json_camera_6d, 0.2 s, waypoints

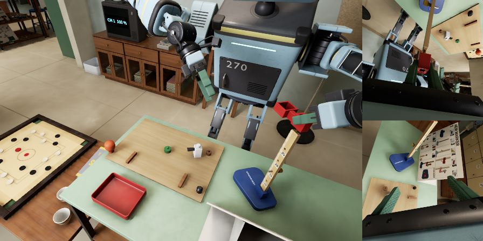R 86 -78 598, 40 91 -5, -8 -2 -100, 110. L 294 -3 470, -21 11 97, -97 11 -22, 21. Base. Camera 638, 4 -77 -63
{"right": {"position": [0.086, -0.078, 0.598], "rotation": [0.913, -0.403, -0.064, -0.078, -0.018, -0.997], "gripper": 0.110}, "left": {"position": [0.294, -0.003, 0.470], "rotation": [0.132, 0.987, -0.087, -0.970, 0.111, -0.217], "gripper": 0.021}, "base": [0.000, 0.000, 0.000]}

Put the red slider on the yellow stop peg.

{"right": {"position": [0.086, -0.078, 0.598], "rotation": [0.913, -0.403, -0.064, -0.077, -0.018, -0.997], "gripper": 0.110}, "left": {"position": [0.295, 0.001, 0.472], "rotation": [0.132, 0.987, -0.086, -0.970, 0.111, -0.218], "gripper": 0.000}, "base": [0.000, 0.000, 0.000]}
